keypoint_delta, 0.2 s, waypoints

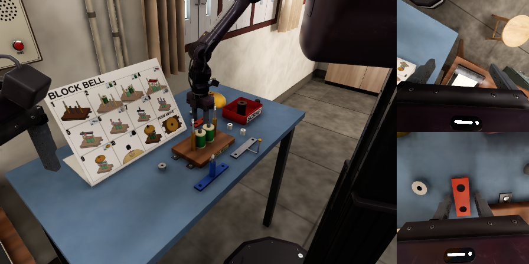R 7 550 910, 0 100 0, 76 0 -65, 47. L -219 224 205, 0 100 0, -29 0 -96, 110. Base. Camera 1382, 0 56 83, 100 0 0

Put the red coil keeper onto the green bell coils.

R500501500520499482479499517 L500500500500500500500500500 B500500500
